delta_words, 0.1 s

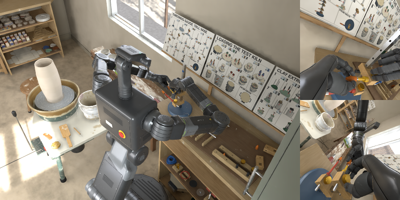R 177 1124 1327, 24 91 35, -69 -10 72, 15, tips 12 31 124, 24 63 125, 6 60 125, -10 40 64, -21 39 57. L 128 1154 1405, 49 36 -79, -85 0 -53, 8, tips 15 -35 124, 24 -59 125, 6 -57 126, -10 -43 56, -22 -42 51. Base. Camera 1315, 0 67 74, 100 0 0

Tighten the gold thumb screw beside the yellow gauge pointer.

R left 1 away 1 cw 23 close 15t508532486i498485494m499484491r500500497l501501498 L right 0 close 8t502490497i499505498m500504498r500501500l500500500 B500500500
